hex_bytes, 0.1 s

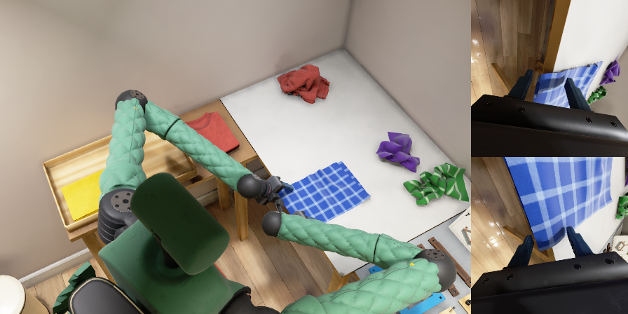R 200 1620 822, 60 74 31, 66 -67 35, 63. L 123 1620 965, 60 74 29, 67 -67 32, 61. Base. Camera 1620, -3 82 57, 100 4 0

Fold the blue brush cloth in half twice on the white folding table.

7FF8277F28008008007E18038237F18077FB7FB7FF800800800
